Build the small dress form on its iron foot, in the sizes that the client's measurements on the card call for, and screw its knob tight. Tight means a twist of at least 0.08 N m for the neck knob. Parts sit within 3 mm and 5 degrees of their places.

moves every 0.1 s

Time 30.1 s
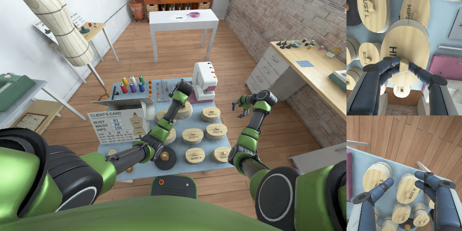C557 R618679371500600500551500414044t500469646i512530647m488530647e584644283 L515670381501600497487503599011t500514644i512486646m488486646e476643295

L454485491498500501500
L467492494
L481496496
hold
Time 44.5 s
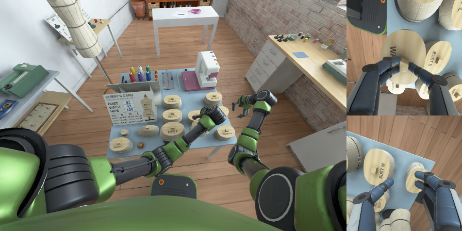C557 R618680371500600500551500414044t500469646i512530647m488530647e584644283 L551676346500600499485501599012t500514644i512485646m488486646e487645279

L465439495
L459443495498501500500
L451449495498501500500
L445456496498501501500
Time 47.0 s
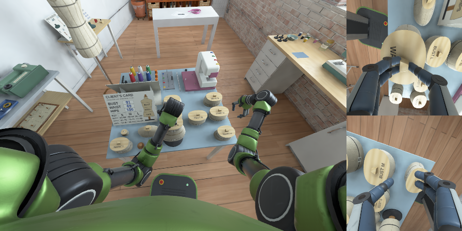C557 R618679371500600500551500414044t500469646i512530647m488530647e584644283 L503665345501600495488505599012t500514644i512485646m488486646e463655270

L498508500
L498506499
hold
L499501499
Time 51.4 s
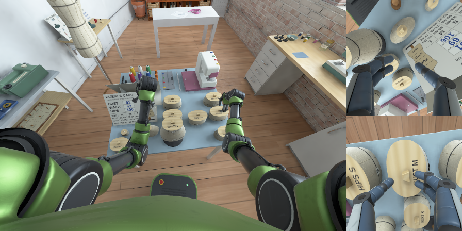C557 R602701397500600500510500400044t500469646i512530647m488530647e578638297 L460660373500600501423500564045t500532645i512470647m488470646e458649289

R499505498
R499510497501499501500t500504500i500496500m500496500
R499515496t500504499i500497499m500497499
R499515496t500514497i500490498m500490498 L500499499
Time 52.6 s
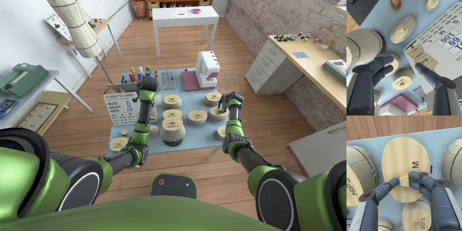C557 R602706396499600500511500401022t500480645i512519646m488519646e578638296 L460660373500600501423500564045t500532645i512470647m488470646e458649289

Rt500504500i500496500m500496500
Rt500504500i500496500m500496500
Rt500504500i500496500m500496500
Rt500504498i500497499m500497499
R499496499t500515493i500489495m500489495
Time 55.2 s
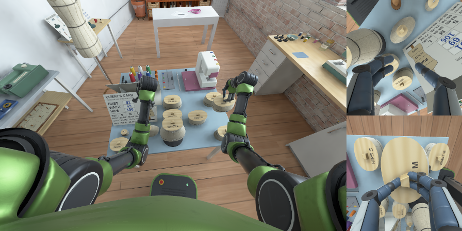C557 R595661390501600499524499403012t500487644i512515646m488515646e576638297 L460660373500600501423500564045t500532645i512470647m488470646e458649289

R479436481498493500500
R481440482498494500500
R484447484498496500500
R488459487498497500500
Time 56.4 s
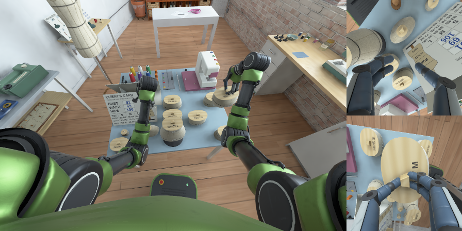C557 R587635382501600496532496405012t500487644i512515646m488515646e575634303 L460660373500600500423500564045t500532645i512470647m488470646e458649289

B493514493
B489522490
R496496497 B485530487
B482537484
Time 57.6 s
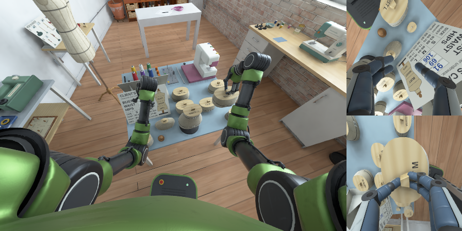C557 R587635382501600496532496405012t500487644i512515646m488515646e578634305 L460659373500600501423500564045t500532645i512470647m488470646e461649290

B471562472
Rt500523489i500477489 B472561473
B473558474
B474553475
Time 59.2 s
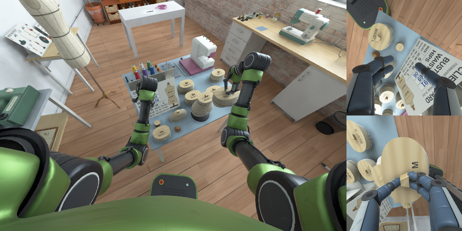C557 R587635382501600496532496405012t500486644i512515646m488515646e575634303 L460660373500600501423500564045t500532645i512470647m488470646e458649289

hold
hold
hold
R500498499
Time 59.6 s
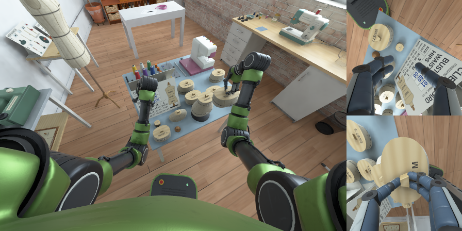C557 R587635382501600496532496405012t500486644i512515646m488515646e576634303 L460660373500600501423500564045t500532645i512470647m488470646e458649289

R497494496500499500500
R493490492499496500500
R483490484499492500500
R475494478498489499500
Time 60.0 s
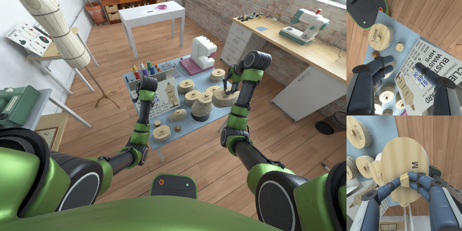C557 R584633379501600495537495407012t500486644i512515646m488515646e575634303 L460660373500600501423500564045t500532645i512470647m488470646e458649289

R474500477498489499500
R479502481498492500500
R487502488
R494501493499498500500
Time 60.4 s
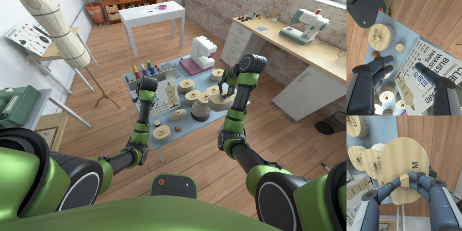C557 R578634373502600494545493411012t500486644i512515646m488515646e572636300 L460660373500600501423500564045t500532645i512470647m488470646e458649289

Rt500522490
hold
R500498499
hold
hold
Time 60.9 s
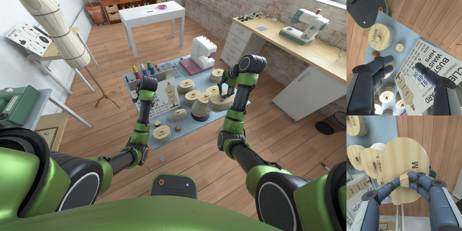C557 R577634373503600493546493411012t500486644i512514646m488515646e572637300 L460660373500600501423500564045t500532645i512470647m488470646e458649289

hold
R498497503
R495496509
R490496521
R485497532501500500500
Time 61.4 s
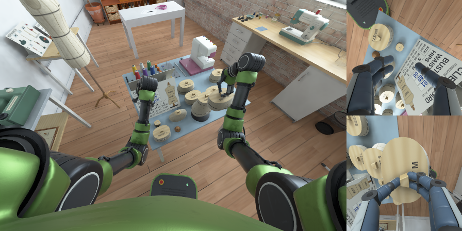C557 R576633376503600493546493411012t500486644i512514646m488515646e571635302 L460660373500600501423500564045t500532645i512470647m488470646e458649289

R480500543
R477503550502500501500
R477507550
R480510544
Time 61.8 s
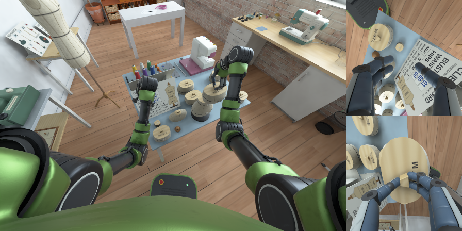C557 R569634392502600494546494411012t500486644i512514646m488515646e568628310 L460660373500600501423500564045t500532645i512470647m488470646e458649289

R485509532502500500500
R490507521
R494503511
R497501504
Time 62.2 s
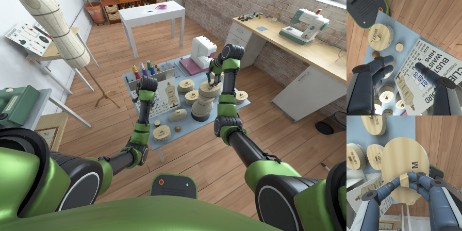C557 R565637401502600495546495411012t500486644i512514646m488515646e566624313 L460660373500600501423500564045t500532645i512470647m488470646e458649289

hold
hold
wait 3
R501498499
hold
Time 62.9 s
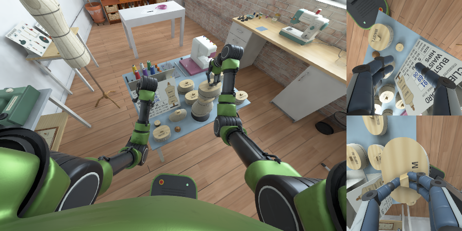C557 R565638401502600496546495411012t500486644i512514646m488515646e566624313 L460660373500600501423500564045t500532645i512470647m488470646e458649289

hold
hold
hold
R499502498
R499506498
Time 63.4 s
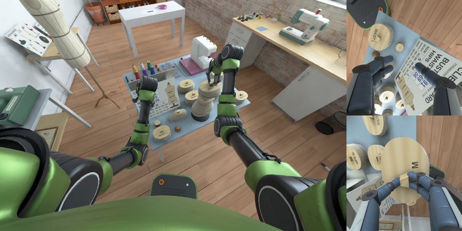C557 R565638401502600496546495411012t500486644i512514646m488515646e566624313 L460660373500600501423500564045t500532645i512470647m488470646e458649289

R499510498
R500511498501501500500
R500511498
R499511498
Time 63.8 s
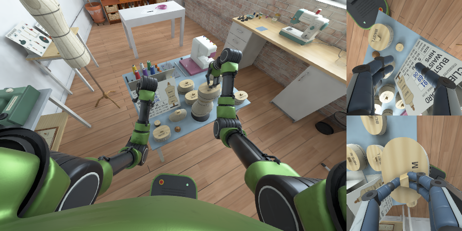C557 R565642401502600496545496411012t500486644i512514646m488515646e566626311 L460660373500600501423500564045t500532645i512470647m488470646e458649289

R499510498500500500500
R499509497
R499507498
R500505498
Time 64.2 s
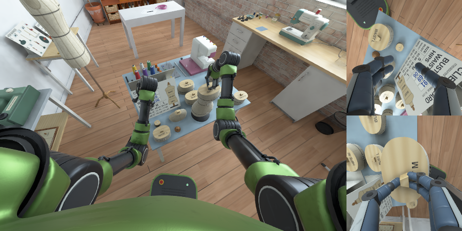C557 R565646401502600496545496411012t500486644i512514646m488515646e566628310 L460660373500600501423500564045t500532645i512470647m488470646e458649289

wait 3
R499500499t500518492i500483492m500483492
Rt500506498i500494498m500494498
Rt500499500i500501500m500501500
Rt500498500i500502500m500502500
Rt500497500i500503500m500503500
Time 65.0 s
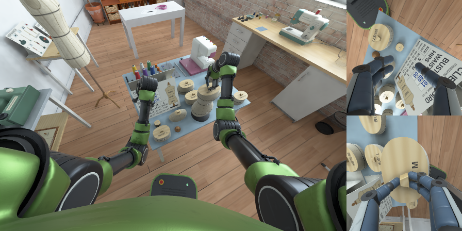C557 R565646401502600496545496411016t500484645i512516646m488517646e566628310 L460660373500600501423500564045t500532645i512470647m488470646e458649289

Rt500496500i500504500m500504500
Rt500491500i500508500m500508500
hold
Rt500492501
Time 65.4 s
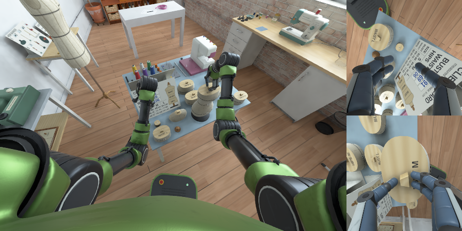C557 R565646401502600496545496411029t500477645i512523646m488523646e566628310 L460660373500600501423500564045t500532645i512470647m488470646e458649289

Rt500495501
Rt500491501i500505500m500505500
R500495499t500490501i500506501m500506501
R500489499t500490500
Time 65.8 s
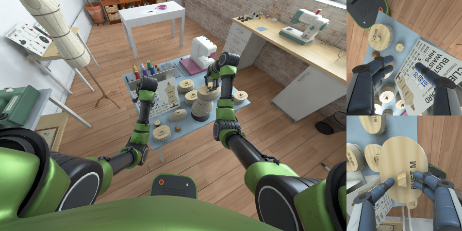C557 R565646401502600496545496411042t500468646i512528646m488528646e566628310 L460660373500600501423500564045t500532645i512470647m488470646e458649289

R500481499t500496500i500503500m500503500
R498474498t500502500
R490470498t500504500
R479469498t500504500
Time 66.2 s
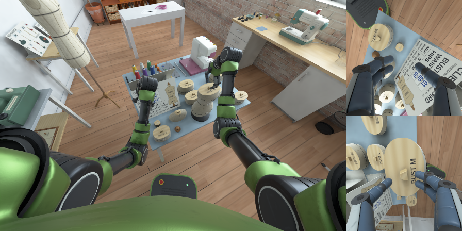C557 R564639401502600496545496411047t500466646i512530646m488531646e565626312 L460660373500600501423500564045t500532645i512470647m488470646e458649289

R462477497
R447490495501499500500
R439508494
R437523493
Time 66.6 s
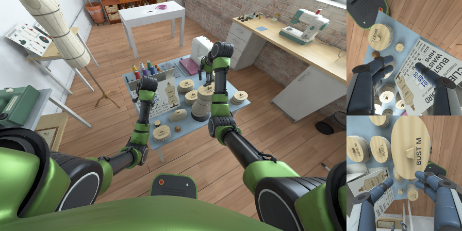C557 R549634400502600497546496411046t500468646i512531646m488531646e558625313 L460660373500600501423500564045t500532645i512470647m488470646e458649289

R441537492
R446546492501500501500
R453553492
R459558493502499501500
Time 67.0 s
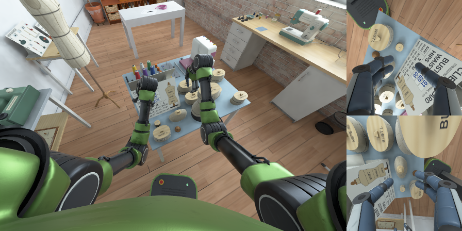C557 R531648398502600497546497411045t500468646i512531646m488531646e550631307 L460660373500600501423500564045t500532645i512470647m488470646e458649289

R465562493
R469565494
R474566494
R478568495502500501500
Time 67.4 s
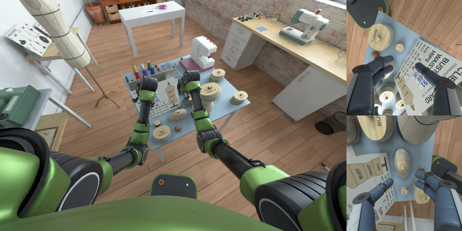C557 R520670396501600498546498411045t500468646i512531646m488531646e547636300 L460660373500600501423500564045t500532645i512470647m488470646e458649289

R483570495
R487570496
R491566496501499501500
R495559497
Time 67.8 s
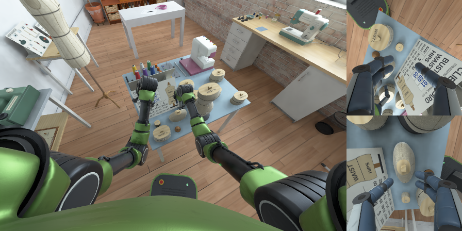C557 R514693395501600499547499412045t500468646i512531646m488531646e545638297 L460660373500600501423500564045t500532645i512470647m488470646e458649289

R498546498
R499531499
R500516499
R500507499501500500500
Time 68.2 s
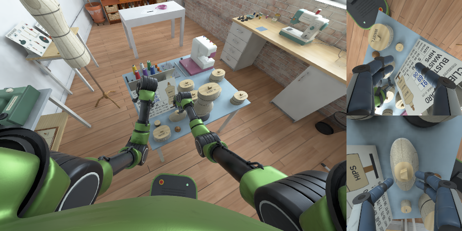C557 R514706395500600499547499412045t500468646i512531646m488531646e545638297 L460660373500600501423500564045t500532645i512470647m488470646e458649289

hold
hold
hold
R501505499
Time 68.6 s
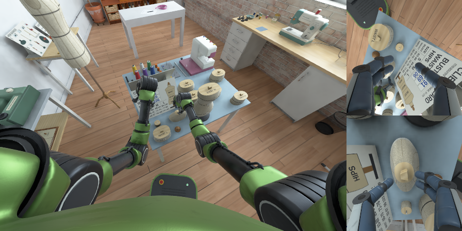C557 R514707395500600500547500412045t500468646i512531646m488531646e545638297 L460660373500600501423500564045t500532645i512470647m488470646e458649289

R502511499t500504500i500496500m500496500
R502516500t500505500m500495500
R502516500t500505500i500495500
R501512500t500504499i500498500m500498500
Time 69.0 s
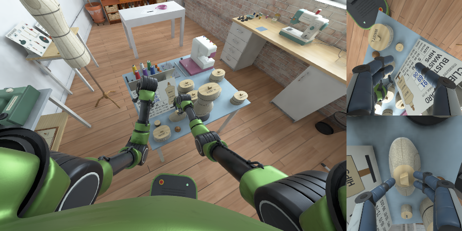C557 R514712395500600500547500412036t500473646i512526646m488526646e545637298 L460660373500600501423500564045t500532645i512470647m488470646e458649289

R501506499t500511497i500492498m500493498
Rt500503499i500498500m500498500
Rt500508498i500494499m500494499
Rt500501502i500498501m500498501
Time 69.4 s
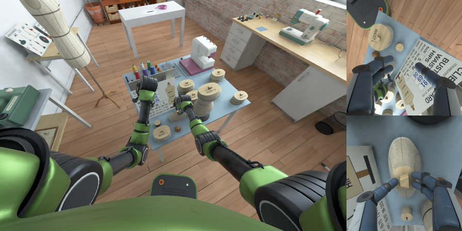C557 R514713395500600500547500412025t500480644i512522646m488522646e545637299 L460660373500600501423500564045t500532645i512470647m488470646e458649289

Ri500497501m500497501
Rt500501502i500497501m500497501
Rt500504500i500496500m500496500
Rt500505500i500495500m500495500
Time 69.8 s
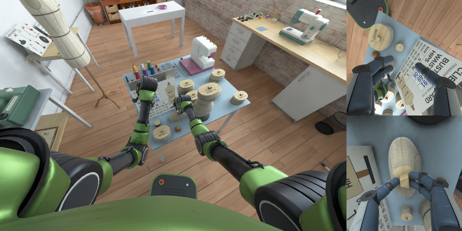C557 R514713395500600500547500412019t500483645i512518646m488518646e545637298 L460660373500600501423500564045t500532645i512470647m488470646e458649289

Rt500505500i500495500m500495500
Rt500500501i500495500m500495500
Rt500505498i500497499m500497499
R500496498t500516492i500489495m500489495
R500493499t500526485i500481491m500481491
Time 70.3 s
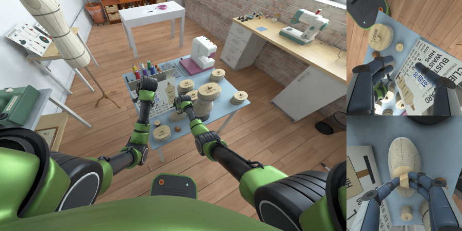C557 R514713395500600500547500412014t500485645i512516647m488516647e545637298 L460660373500600501423500564045t500532645i512470647m488470646e458649289

R500487499t500528484i500478490m500478490
R501483499t500526486
R501482499
R501484499t500525487m500478490
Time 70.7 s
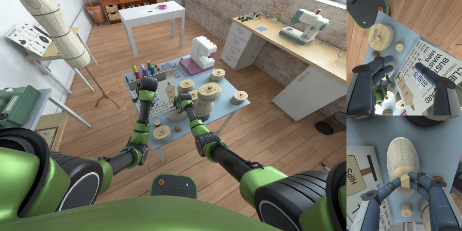C557 R514708395500600500547500412012t500487644i512516646m488516646e545638297 L460660373500600501423500564045t500532645i512470647m488470646e458649289

R500489499i500477490
hold
hold
hold
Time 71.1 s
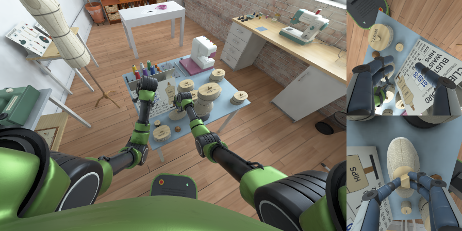C557 R514706395500600500547500412012t500487644i512516646m488516646e545638297 L460660373500600501423500564045t500532645i512470647m488470646e458649289

R500492499
R500484499
R500470499
R501457499
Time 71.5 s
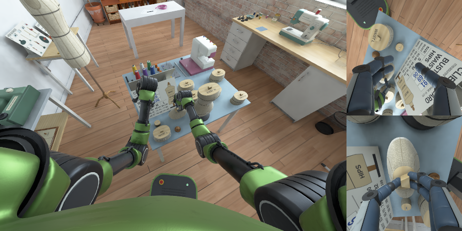C557 R514700395500600500547500412012t500487644i512516646m488516646e545639296 L460660373500600501423500564045t500532645i512470647m488470646e458649289

R501444499
R502436498
R502431498
R503429499499500499500
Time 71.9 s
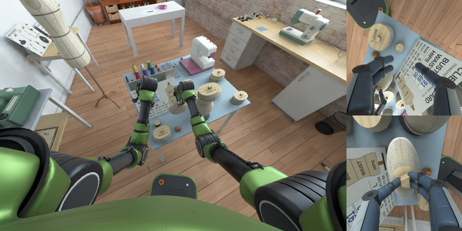C557 R514679395500600500547500412012t500487644i512516646m488516646e545639297 L460660373500600501423500564045t500532645i512470647m488470646e458649289

R504428499
R505427500498501499500
R507428499
R508428500
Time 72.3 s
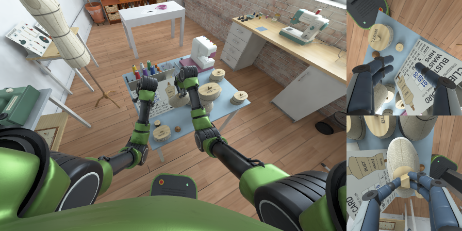C557 R516656395501600499547499411012t500487644i512516646m488516646e544634302 L460660373500600501423500564045t500532645i512470647m488470646e458649289

R511429500498500499500
R513429500
R516430500498500499500t500524488i500477489m500477489
R519431500
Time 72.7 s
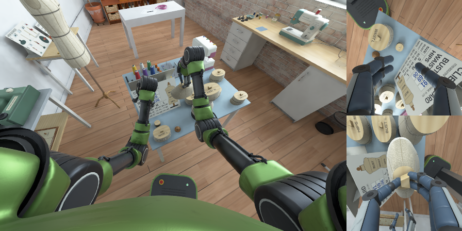C557 R521633396502600497546497412012t500487644i512516646m488516646e544626310 L460660373500600501423500564045t500532645i512470647m488470646e458649289

R523432501498500499500
R526433502
R531435502498500499500
R536438503498501500500
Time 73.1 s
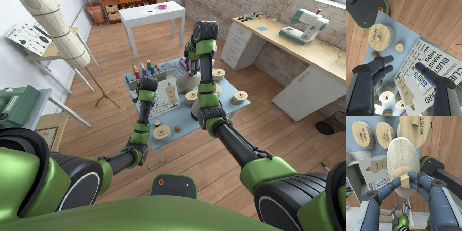C557 R529611397503600496546495412012t500487644i512515646m488516646e546614320 L460660373500600501423500564045t500532645i512470647m488470646e458649289

R542443503
R548449505499500500500
R554462505499500499500
R557477506
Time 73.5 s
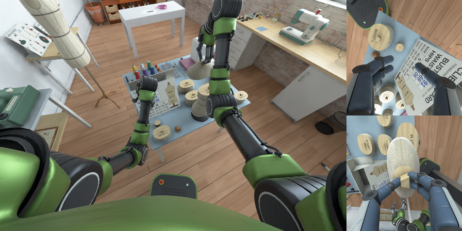C557 R545595399503600494546493411012t500487644i512515646m488515646e554603327 L460660373500600501423500564045t500532645i512470647m488470646e458649289

R555499505
R550518505
R540539504
R531552503
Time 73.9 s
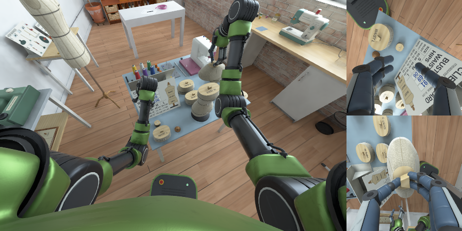C557 R561602401503600494546493411012t500487644i512515646m488515646e564603327 L460660373500600501423500564045t500532645i512470647m488470646e458649289

R519558501
R511555500
R505543499
R502529498
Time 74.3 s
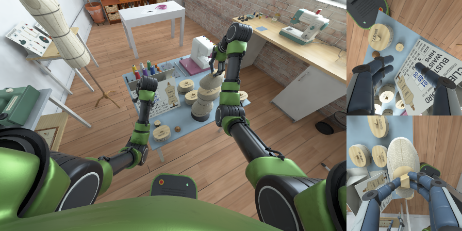C557 R565620402503600493546493411012t500487644i512515646m488515646e566614321 L460660373500600501423500564045t500532645i512470647m488470646e458649289

R500516498
hold
hold
hold
hold
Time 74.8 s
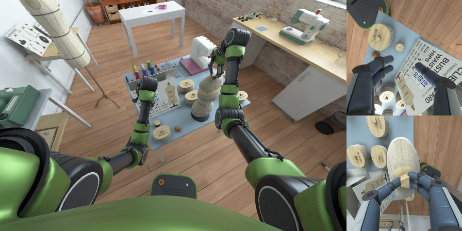C557 R565623402503600494546493411012t500487644i512515646m488515646e566616319 L460660373500600501423500564045t500532645i512470647m488470646e458649289

R500502499499500500500
R500507498
R500510498
R499512498t500523489
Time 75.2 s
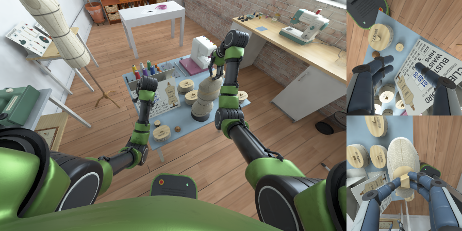C557 R565625401503600493546492411012t500487644i512515646m488515646e566617319 L460660373500600501423500564045t500532645i512470647m488470646e458649289

R499511499
R500511498
R500511498
R500510498
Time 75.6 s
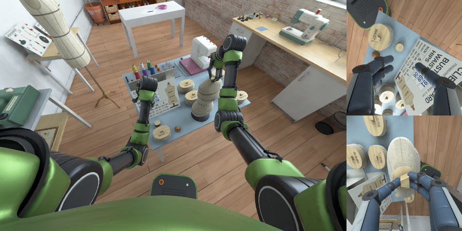C557 R565629401503600493546492411012t500487644i512515646m488515646e566619317 L460660373500600501423500564045t500532645i512470647m488470646e458649289

R500508498
R500506498
hold
hold
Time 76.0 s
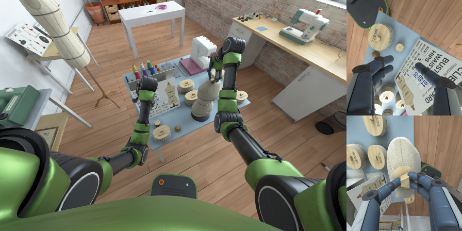C557 R565631401503600493546492411012t500487644i512515646m488515646e566620317 L460660373500600501423500564045t500532645i512470647m488470646e458649289

hold
Rt500512495i500488495m500488495
Rt500500501i500499500m500499500
Rt500498500i500501500m500501500
Rt500497500i500502500m500502500
Rt500496500i500503500m500503500
R500501499t500491501i500508500m500508500
Rt500489501m500507500
